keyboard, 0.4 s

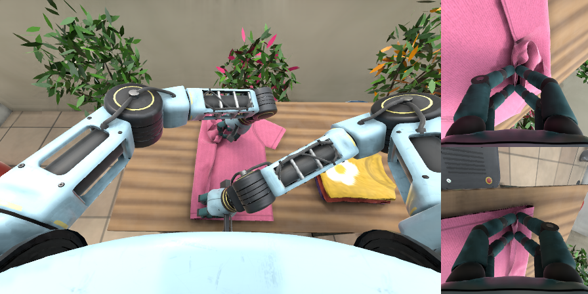R -39 539 95, -47 88 0, -88 -47 0, 0, tips 18 -5 128, 19 10 132, -19 7 131, -19 -9 132. L 19 539 375, -41 88 22, -78 -47 41, 0, tips 19 9 131, 19 -7 131, -19 -7 131, -19 8 131. Base. Head 0 60. Camera 568, 0 87 49, 100 0 0

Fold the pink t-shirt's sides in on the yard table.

R> d5 r2 z34 thumb 0 -15 2 index 0 22 5 middle 0 22 4 ring 0 -21 4 L> d5 r2 s2 z35 thumb 0 16 3 index 0 -22 5 middle 0 -21 5 ring 0 20 5
